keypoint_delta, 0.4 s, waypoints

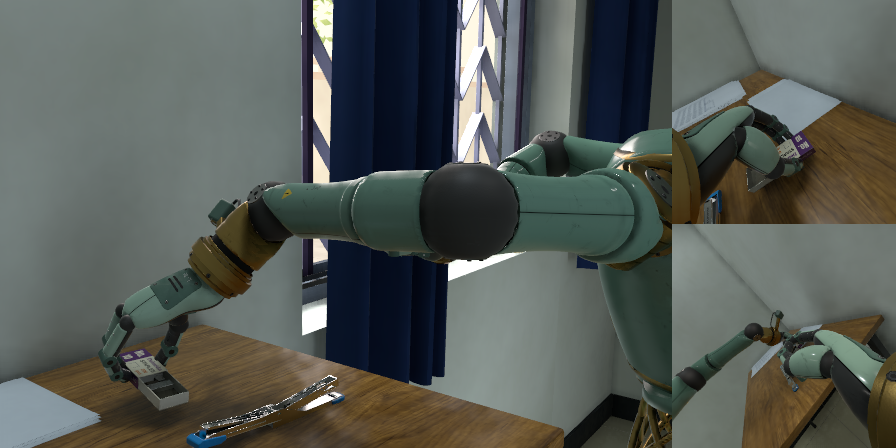R 88 159 796, 2 -1 -100, -100 0 -2, 0, tips 28 65 79, 24 92 102, 4 33 54. L -190 247 656, -30 90 33, 76 1 65, 26, tips 13 -18 104, 20 -56 105, 5 -57 105. Camera 291, 0 16 99, 100 0 0

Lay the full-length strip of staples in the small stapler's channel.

R499500501t500501500i500500500m500500500 L475501530486499491509499511t501484496i498507498m500507497
